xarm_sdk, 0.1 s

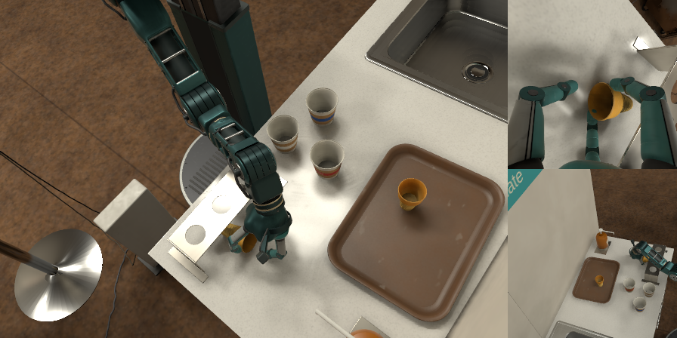R 330 532 938, 37 -21 -91, -3 -98 22, 57, tips 0 -33 151, 33 19 152, -33 19 152. Camera 467 841 1830, -28 -42 -86, -63 76 -17
arm.set_servo_cartesian([330.2, 532.0, 938.1, 166.6, -21.3, 3.3])
arm.set_gripper_position(325)
arm.move_thumb(0.0, -33.4, 151.1)
arm.move_index(33.1, 19.1, 152.0)
arm.move_middle(-33.1, 19.1, 152.0)

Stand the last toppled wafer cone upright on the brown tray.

arm.set_servo_cartesian([329.1, 537.4, 942.0, 166.6, -21.3, 3.3])
arm.set_gripper_position(236)
arm.move_thumb(0.0, -32.6, 150.7)
arm.move_index(27.1, 15.7, 150.5)
arm.move_middle(-27.1, 15.7, 150.5)
